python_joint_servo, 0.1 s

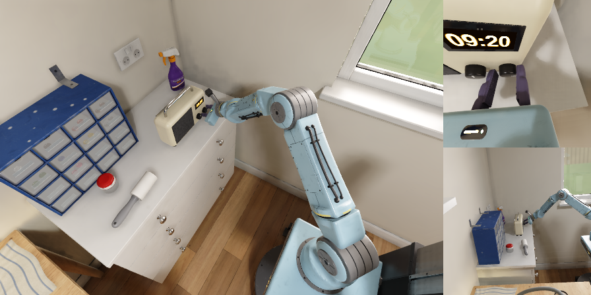R joints 36 51 7 87 130 27 -4, 726 -337 884, 87 -16 -47, 1 -94 35, 34. Torso joints 451. Base. Camera 265 270 1607, 32 -50 -81, -85 -52 -2
arm.servo_j([0.628, 0.891, 0.126, 1.520, 2.268, 0.463, -0.077])
arm.gripper.move(0.034)
torso.move(0.451)
base.move(0.000, 0.000, 0.000)

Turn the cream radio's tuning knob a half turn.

arm.servo_j([0.537, 0.881, 0.001, 1.543, 2.368, 0.528, -0.211])
